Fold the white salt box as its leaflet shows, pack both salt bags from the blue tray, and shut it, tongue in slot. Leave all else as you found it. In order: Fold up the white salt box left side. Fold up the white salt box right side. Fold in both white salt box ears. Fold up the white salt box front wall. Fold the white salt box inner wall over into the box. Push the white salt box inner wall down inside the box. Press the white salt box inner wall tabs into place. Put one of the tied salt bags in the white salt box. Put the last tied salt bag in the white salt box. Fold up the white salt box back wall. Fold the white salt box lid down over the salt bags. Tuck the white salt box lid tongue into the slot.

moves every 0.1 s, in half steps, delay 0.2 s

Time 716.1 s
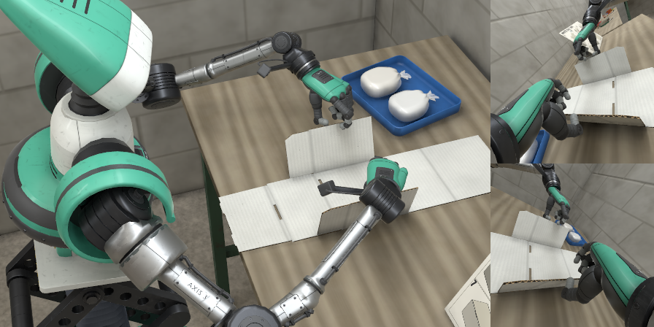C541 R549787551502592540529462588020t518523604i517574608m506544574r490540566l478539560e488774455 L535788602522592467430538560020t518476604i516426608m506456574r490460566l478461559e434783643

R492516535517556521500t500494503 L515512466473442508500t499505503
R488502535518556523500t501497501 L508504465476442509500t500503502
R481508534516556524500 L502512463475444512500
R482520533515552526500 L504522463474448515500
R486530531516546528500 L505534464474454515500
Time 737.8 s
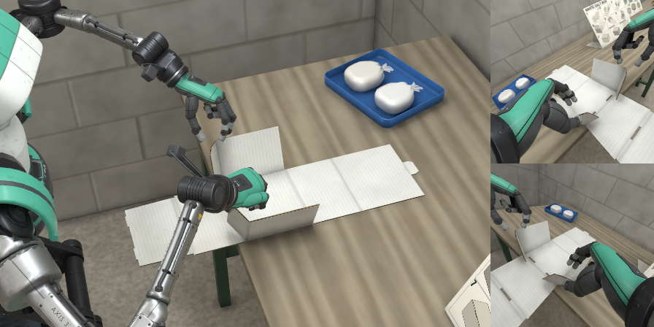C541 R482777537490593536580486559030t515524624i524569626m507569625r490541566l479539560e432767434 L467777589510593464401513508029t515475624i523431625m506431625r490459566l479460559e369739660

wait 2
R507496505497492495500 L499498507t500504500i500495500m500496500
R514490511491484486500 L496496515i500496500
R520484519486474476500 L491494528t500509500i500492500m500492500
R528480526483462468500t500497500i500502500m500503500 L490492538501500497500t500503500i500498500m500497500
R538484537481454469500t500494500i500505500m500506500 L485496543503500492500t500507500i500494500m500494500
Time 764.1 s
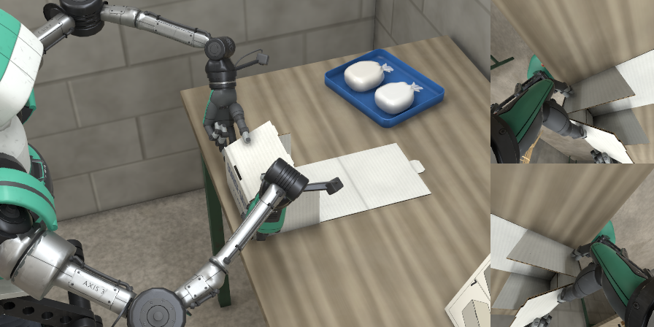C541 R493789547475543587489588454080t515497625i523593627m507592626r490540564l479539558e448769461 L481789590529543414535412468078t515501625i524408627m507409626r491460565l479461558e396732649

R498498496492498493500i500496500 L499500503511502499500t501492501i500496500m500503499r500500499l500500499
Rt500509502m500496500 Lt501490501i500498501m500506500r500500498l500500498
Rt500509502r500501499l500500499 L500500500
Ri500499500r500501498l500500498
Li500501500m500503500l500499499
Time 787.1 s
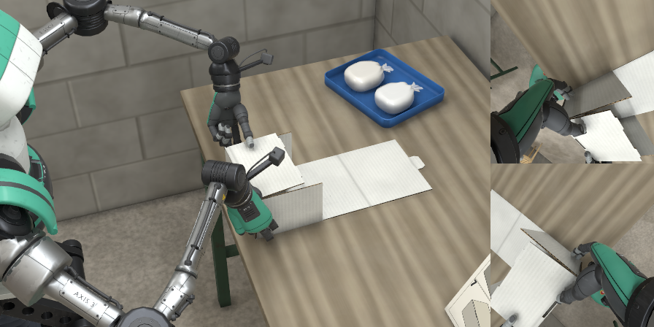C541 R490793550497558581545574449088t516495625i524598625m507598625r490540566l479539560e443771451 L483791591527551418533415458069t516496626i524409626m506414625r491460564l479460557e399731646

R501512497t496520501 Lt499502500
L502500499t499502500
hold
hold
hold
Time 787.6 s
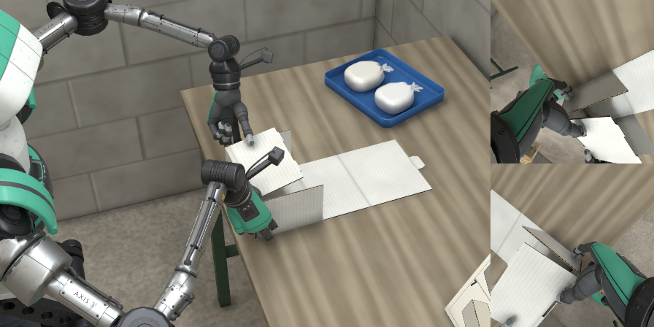C541 R490793550497558581544574449087t516496624i524598625m507598625r490540566l479539560e443771451 L483790591527551418533415458073t515499626i524409626m506414625r491460564l479460557e399730646

Rt495519501
L503502501
L503506501
L503510501503500501500
L501514502
Rt495519502 L500516500t500499500
L502518499
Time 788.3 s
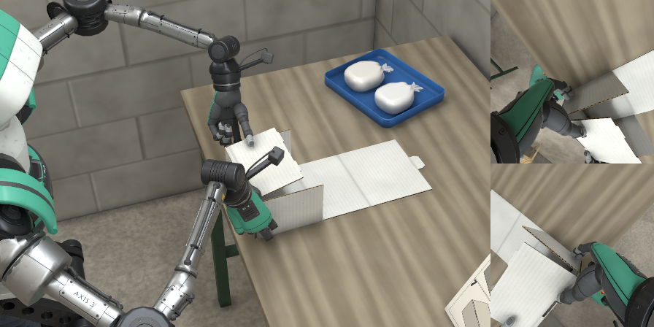C541 R490793550497559581544573449087t516496624i524598625m507598625r490540566l479539560e443771451 L483791591527551419533416458074t514501625i524409626m506414625r491460564l479460557e399730646

Rt494519502 L502518499t500498500
L502516499t500497500
L502514499t500496500
Rt494518501 L502510499503500501500t500494500
hold
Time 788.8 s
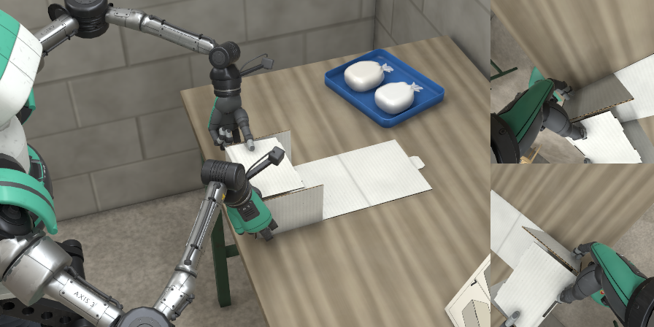C541 R490793550497559581544573449087t515496625i524598625m507598625r490540566l479539560e443771451 L483794591527551419533416458077t514504625i524409626m506414625r491460564l479460557e399732646

Lt501492501
Rt494517501 Lt501492501
Lt501491502
hold
Lt501491502
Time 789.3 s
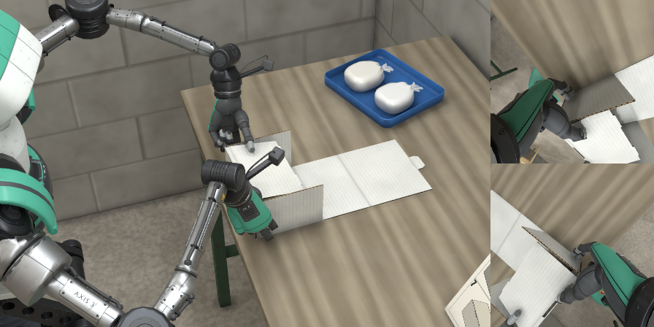C541 R490793550497559581544573449087t515495625i524598625m507598625r490540566l479539560e443771451 L483795591527552419533416457077t514503624i524409626m506414625r491460564l479460557e400732646

Lt501491501
hold
hold
Lt501492501
hold
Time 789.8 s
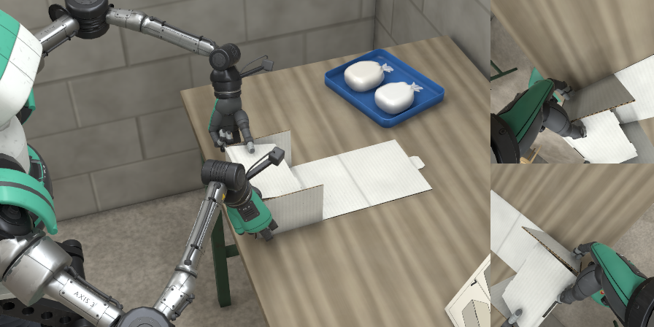C541 R490793550497559581544573449087t515495624i524598625m507598625r490540566l479539560e443771451 L483795591527552419533416457074t515500625i524409626m506414625r491460564l479460557e400732646

Rt493517501 L500504500498500501500
L502506499496500500500
R501512497497500499500 L502508499490498498500
R500514500500498500500 L502508499488496497500
R500514500501498502500 L504508498489498496500
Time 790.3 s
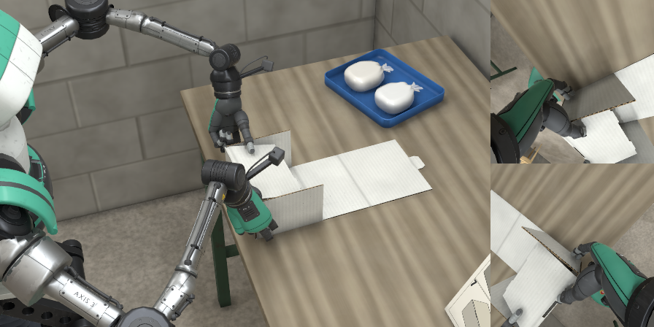C541 R490793550497559581544573449088t515495624i524598625m507598625r490540566l479539560e443771451 L483795591527551418533415459073t515500625i524409626m506414625r491460564l479460557e399733646

R502514499504496503500 L505510496489498496500e493504503
R503514501505496502500t494516501 L505510496490498498500e496506502
R502516504505496502500t494516501m499500500 L505508493492498497500m501500502
R502516504 L505508493495498498500t502494501m501501502
R504516505
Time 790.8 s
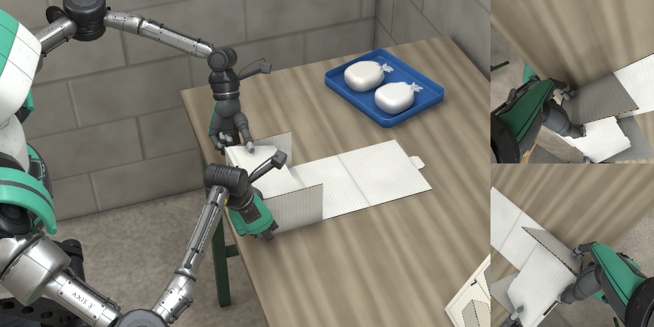C541 R490793550494555584544576453087t514496624i524598625m507598625r490540566l479539560e442771450 L483796591530542414531411468073t514500625i524409626m506414624r491460564l479460557e397735648

R508518503 L507506492m501500503
R511518504498500501500t495516501 L509504491498500501500
L510504493
R508516503497500499500t497518502m501498501
Rt498518502 Lt501493500
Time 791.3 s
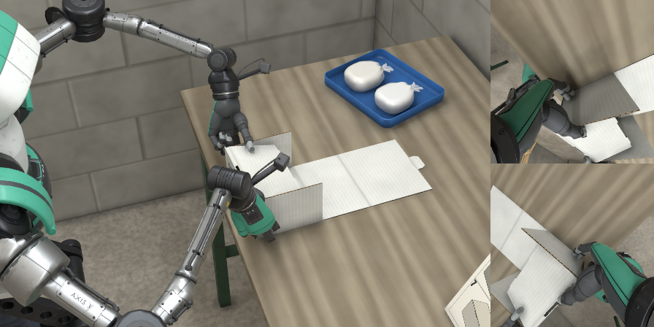C541 R491794550494553584544577454090t512493624i523599625m505599625r490540566l479539560e442772451 L483796591530541414531411468074t515500625i524409626m507414625r491460564l479460557e397735648

Rt499519502i501499500 Lt502493500
Rt500520503
Rt500521503
Rt501521503m501498501
Rt501522503 L508506494499498498500m501502501
R504514505t502522503i500499501 L508504494
R507514505496500500500t502522503m501498500 L508504494500500500500
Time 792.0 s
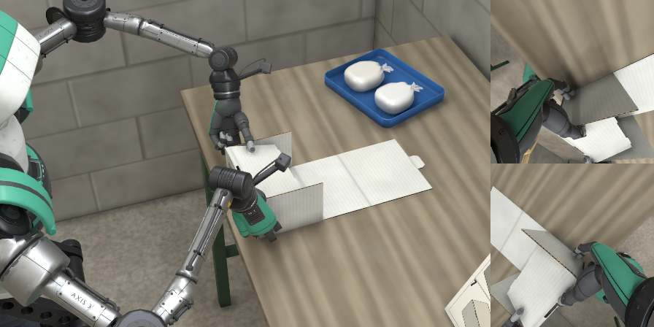C541 R492794550494553584544577454091t512492624i524598625m506599626r490540566l479539560e442772451 L484796591530541414531411468074t515500625i524409626m507413626r491460564l479460557e398735648

R507514505t502522503 L509502496503500501500t502494501m501502500
R507514505495502498500 L507502497503500501500t501494501m500503500
R506512504493504499500t502523503m500497500 L506500499505500502500
R505512502491504500500 L504500500508502503500t501495501
R504512500i499499500 L504500500508502503500t501496501m500502499
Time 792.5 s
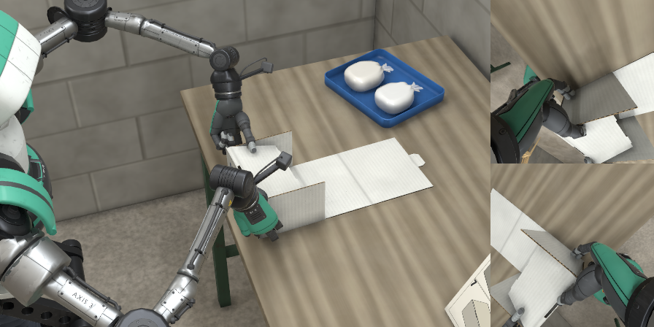C541 R492794551494554584545576453091t514492624i524598626m507599626r490540566l479539560e443772452 L484796591530544415532412465072t515498625i524409626m508413626r491460564l479460557e398735647

R504512500492502497500 L505502502508502503500t501497501m500499499
R504512500490504498500 L504502503508502503500
Rt503524502i500501499 L503502501506500504500t501498501m499498500
R504514500 L502502499504500503500
Rm499500500 Lt500497500
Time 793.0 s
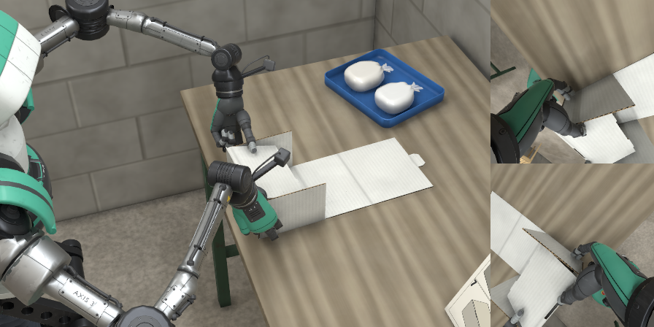C541 R493793550496557582545574450089t513493624i523597626m507597626r490540566l479539560e443771452 L484796592528550418533415459072t515499626i524409626m507415625r491460564l479460557e400733646

Rt504523502 Lt500497500
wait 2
Rt504524502m500500499 L504500500t499497500
Rm500501499 L505498502
Rt504524502m500501500 L504494503t499498500
R506516499496502502500 L503490501
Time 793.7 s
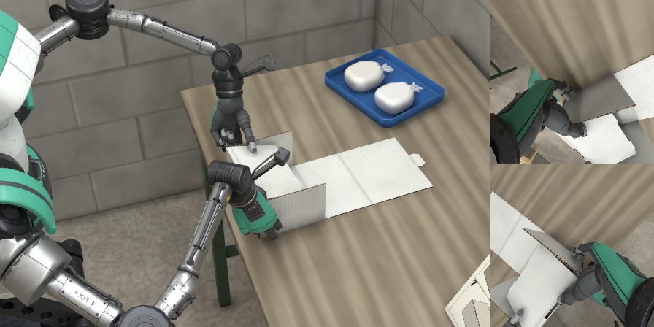C541 R492793550496557582545574450089t514494624i523598625m506597625r490540566l479539560e443771452 L484795592528551419534416458073t515500625i524409626m506414625r491460564l479460557e400732645

R506516499498500501500t505524502 L502484504
L501478506t499498500
L500470509502504499500
Rt500523502 L501464511505508497500t500501500i500499500m500497500l500500501
Rt499523502 L501462506514518491500t500502499i500498499m500492500r500500501
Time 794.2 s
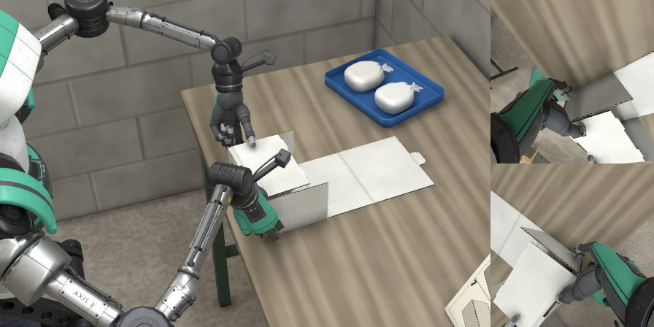C541 R493794550495556583545575451089t518495624i523598625m506599625r490540566l479539560e443771452 L484792593527551419534416458072t515498625i524409626m506414625r491460564l479460557e400731646

Rt498523502 L498462501523530487500t501502499i500497499m500492500r499500502l500500501e501462493
Rt498522502 L498460496532540483500l500500501e502460490
Rt497522502 L497462493538546477500e504464489
L495462489540550477500t500501500e500464491
Rt496522502 L492464488540552477500t500499500i500502500m500502500l501501501e497462490
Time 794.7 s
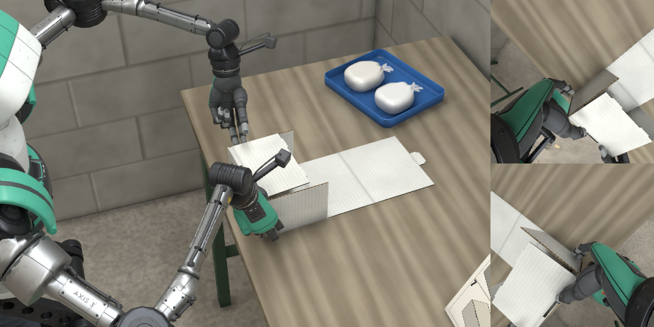C541 R493793550496556583545575451089t518495624i523598625m506599625r490540566l479539560e443771452 L482781594516563424514422439079t515500624i524407625m506406625r490460566l478460558e399724645

L495468485540550477500t500495500l501501500
Rt496523502 L498474481540550477500t500497500i500502500m500502500l500501501
Rt495523502 L502484472540550477500t500495500i500503500m500503500
L505492464540550477500t500487501i500508501m500507500r500500498l500499498
L507496459540550477500t500498500i500503500m500504500r501500500l501500500e510474480
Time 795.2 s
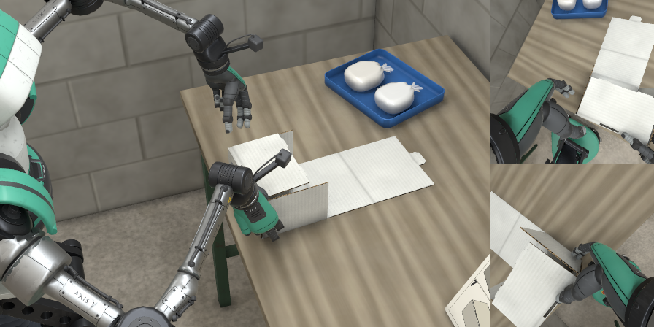C541 R493793550496556583545575451089t517494624i523598625m506599625r490540566l479539560e443771452 L480773591501586449464453420074t515497624i524408625m506407625r490460566l479461559e399714643

Rt495522501 L506498457540550477500t500493500i500504500m500504500r500500499l501500500e509472478
Rt494522501 L502500459538550477500t500502499i500500499r500500501e508478480
L502502462538550477500t500497500i500502500m500503500e507484483
L503504461537548476500t500502500e509486482
L505512460533542480500e512490483
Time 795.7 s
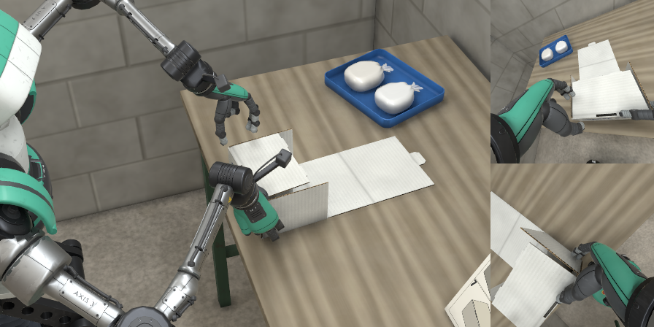C541 R493793550496556583545575451089t516494624i523598625m506599625r490540566l479539560e443771452 L481772582505598483422494438060t515489625i524415625m506414625r490460565l479461559e401708637

L505522464524532484500e516496481
Rt494522501 L507534472515520490500
L505532482
L505524491
L505512497
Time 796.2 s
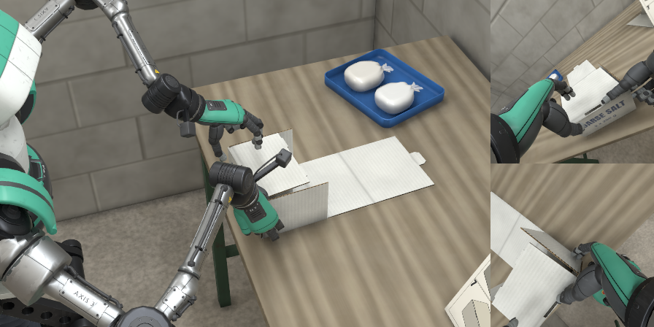C541 R493793550496556583545575451089t516495624i523598625m506599625r490540566l479539560e443771452 L482776573520598506407521471060t515490625i524416626m506416625r490460566l479461559e405706631

Rt493522501
hold
hold
Rt493521501 L504500505501512502500t500502500i500499500m500499500
L508500512503524505500t500503500i500498500m500498500
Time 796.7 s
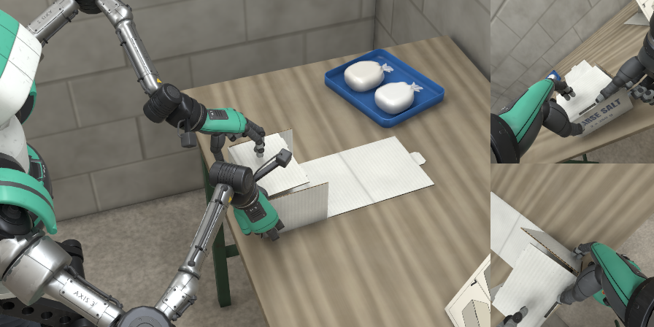C541 R493793550496556583545575451089t515495624i523598625m506599625r490540566l479539560e443771452 L482779572521598506407521471060t515490625i524416626m506416625r490460566l479461559e407707630

Rt494520501 L510498522503540510500e468502535
Rt494520502 L513498527503556516500t500502500i500498500m500498500e460502541
Rm501499500 L514496529504562518500e464502535
Rt494520502 L516496530503564516500
L516496530502564514500
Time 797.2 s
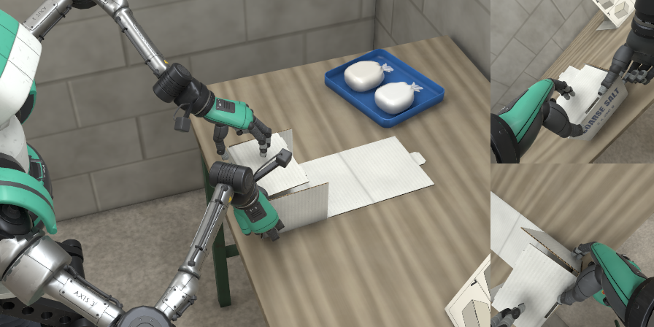C541 R493793550496556583545575451090t514494624i523598625m506599625r490540566l479539560e443771452 L484779576513599503401512506065t515493625i524413626m506413625r490460566l479461559e401708637

Rt495520502 L516498528502562514500
L516496528503562516500e510560517
Rm499500500 L515498531504566518500
L516502532504570518500
Rt496521502 L518502529503570516500
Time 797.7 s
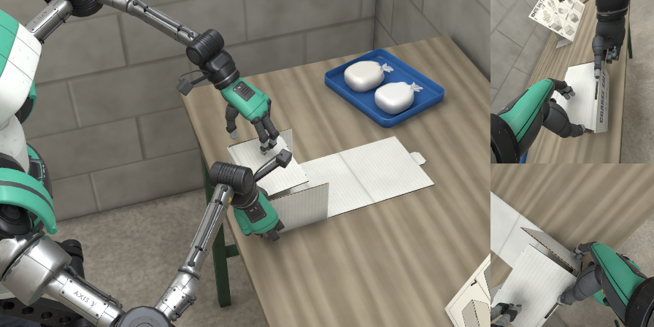C541 R493793550496556583544575451090t514493624i523598625m507598625r490540566l479539560e443771452 L487777584499600503420497561066t515494625i524413626m506413625r490460566l479461559e399716643

L516508524502560514500
L512518516502544513500
L509528509500526509500
Rt497522502 L504536505500512509500e519514480
L501540502498504510500e515514484
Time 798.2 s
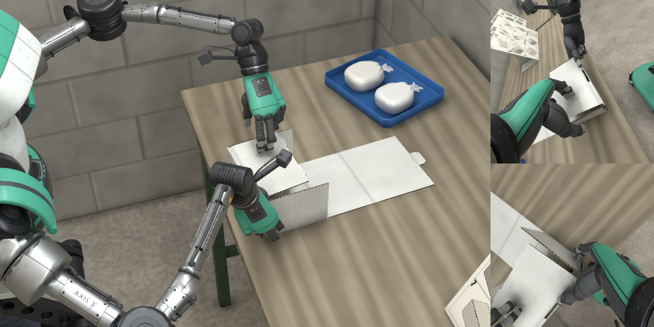C541 R493793550496556583545575451090t514493624i523598625m506598625r490540566l479539560e443771452 L490780590489599508463488592066t515494625i524413626m506413625r490460566l479461559e410727636

L500540500497500512500
L497538499496500515500
L493538499496500515500
Rt497522502 L490534498497500512500
L487532495498500510500
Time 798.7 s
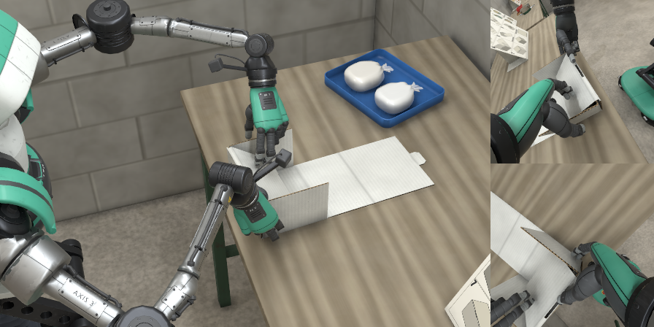C541 R493793550496556583545575451089t514494624i523598625m506599625r490540566l479539560e443771452 L489789590478597505467488594066t515494625i524413625m506413625r490460566l479461559e415732631

L481526493499500507500
L479518492
Rt498522502m501499500 L481514493502500504500
L484512494
L487510495i502499500
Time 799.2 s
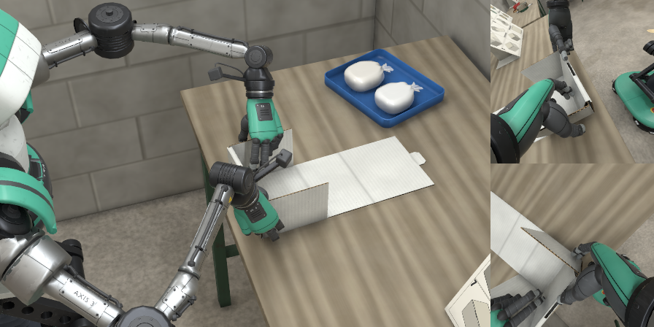C541 R493793550496556583545575451089t514494624i523598625m506599625r490540566l479539560e443771452 L485794588472596503468488594066t515494625i522413625m506413625r490460566l479461559e414736631

L492506497
Rm499500500 Li503498500
hold
hold
L497504499499496498500t500505500i503493500m500495500
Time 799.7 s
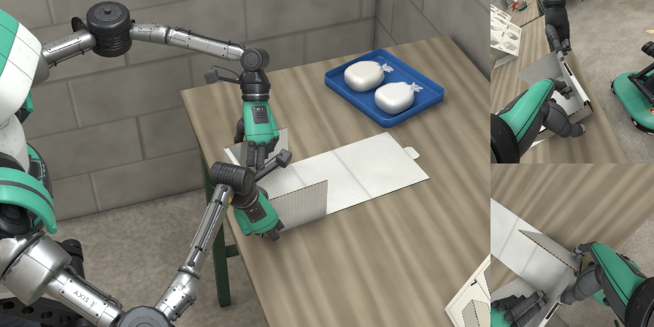C541 R493793550496556583545575451089t514494624i523598625m506598625r490540566l479539560e443771452 L483795588471596503468488594066t515494625i523413625m506413625r490460566l479461559e413736633

Rt499523502 L499502498497492495500t500503500i503494500m500497500
L501502497494486487500t500507500i503487499m500492500e476494529
L503500496491480482500t500503500i503490499m500497500
L505498496489474481500t500507500i503487498m500493500
L507498497488472479500t500503500i502492499m500497500
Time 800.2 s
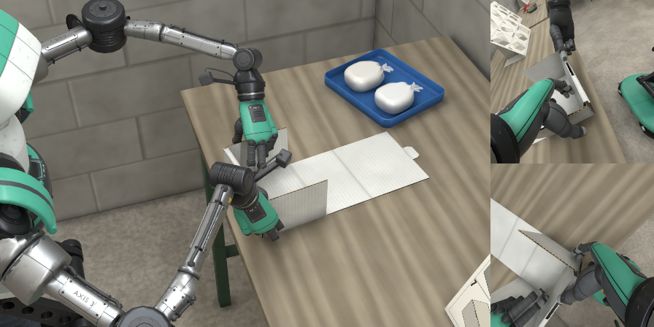C541 R493793550495556583545575452089t514494624i523598625m506598625r490540566l479539560e443771452 L483795588478598497459493591079t515500625i524406625m506406625r490460566l479461559e410736637

L507500497488472479500t500508499i501489498m500492500
Rt499523502 L506502495490474478500t500508499i499494499m500492500
R503516501496502502500 L506500495491478482500i499494498
L506500495491484486500i499499499
R504518503498500501500 L506500495494490492500i499500500
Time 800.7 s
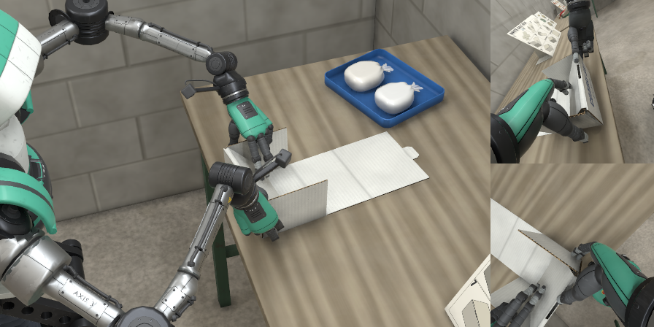C541 R493793550496556583545575451089t515494624i523598625m506598625r490540566l479539560e443771452 L485795586500599485438512578096t515510624i526390623m506396625r490460566l479461559e399737647

R502518504501498502500 L505502493i499504502
R502518504501498502500 L505500493i499505502
R500518504501498502500m501500501 L505502493e506490495
R500518504501500502500 L505500496i500503501e505492497
R499518503501500502500t497523502e499502498 Li500502501
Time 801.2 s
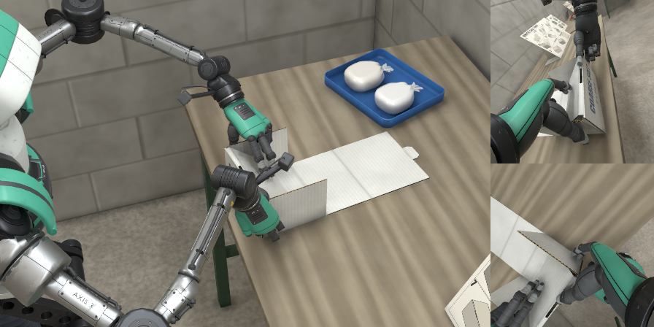C541 R493794551494553585544577455090t516494624i523598625m506599625r490540566l479539560e443772452 L487795584506598481434518573096t515511623i524393624m506395625r490460566l479461559e396737649

Rm500497501 L503502501
Rt496523502
R499516503m499496501 Li501500500
Rm499495501 Li500499500
Rt495523501
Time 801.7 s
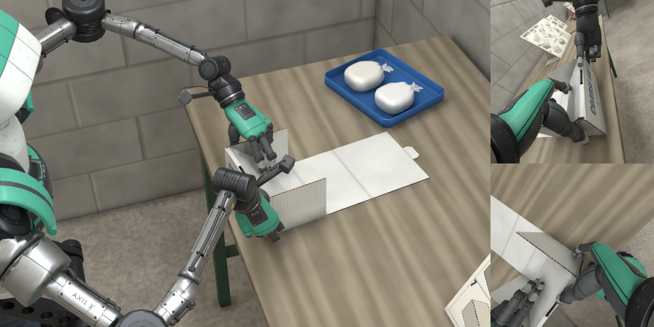C541 R493794551493551586544579456090t516494624i523599625m507601625r490540566l479539560e442772451 L487794583506598481434518573096t515512623i524395625m506395625r490460566l479461559e397736648

Rm499494500 L503502501
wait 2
Rt494523502m499493501 L502502499
L503502496501500502500
Rm499492501 L503502496502502504500
Rt494523502 L501504497504508505500t501499500
Rt494522502m499492501 L499506498506512508500i501501500
Rm499492501 L497506499507514510500
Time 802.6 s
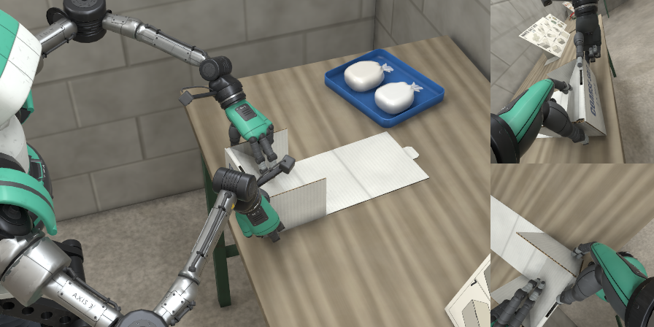C541 R493794551493551586544579456091t516494624i523599625m507600625r490540566l479539560e442772451 L487794583504598482434516574096t515512623i523395624m506395625r490460566l479461559e398736648

Rm499491501 L497504499508514512500
Rt494523502 L496504500510516511500t500501500
L496504500510516511500
L496504502508516512500t499500500
Rm498491500 L496504502508516512500
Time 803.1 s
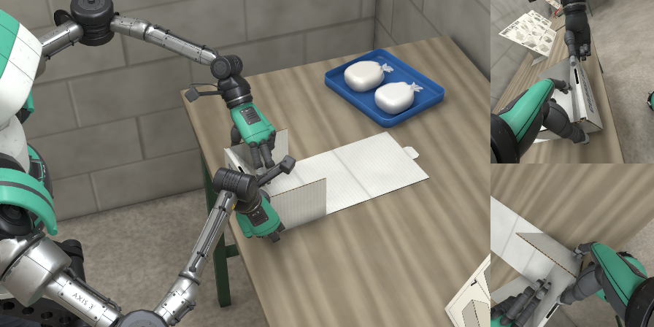C541 R493794551494552585543579456091t514493624i523599625m507599625r490540566l479539560e442772451 L486796583494599489444506582096t516511623i524394624m506395625r490460566l479461559e403736644

Rt496524501 L494504501507516510500
L494502501506516508500i501503501
Rt496524502 L495502503506516508500i501504501
L494502501503516507500i501506502
Rt497524502 L493506499503514507500i501508502
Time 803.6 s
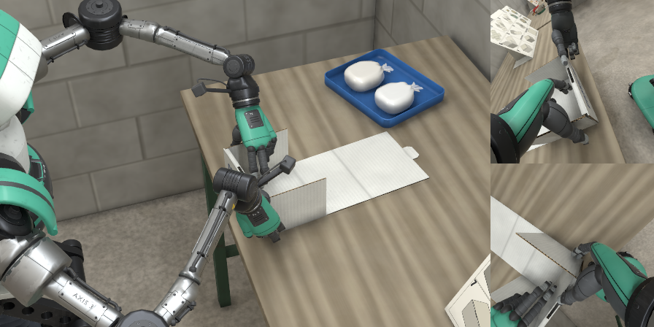C541 R493794551493552585544578456090t514493624i523599625m506599625r490540566l479539560e442772451 L484796583484599497456495590096t515511623i523394624m506395625r490460566l479461559e408736639

Rt499524502 L494506496503512505500i502509503
L495506498i503510503
Rm500492501 Li504511503
Rt500524503 L496506500504504503500t500499500i504512503
Rt501524503 Li505512503
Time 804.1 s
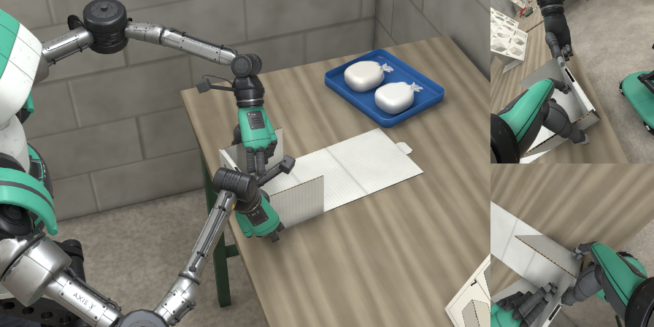C541 R493794551493551586544579456091t512493624i523599625m506598625r490540566l479539560e442772451 L483796583480598501465492593096t515512623i519396624m506395625r490460566l479461559e410736636

hold
Rt501524502 Li506508502
Rt502525502
Rm499493500 Li506507502
Rm499494500 Lt499498500i507507501
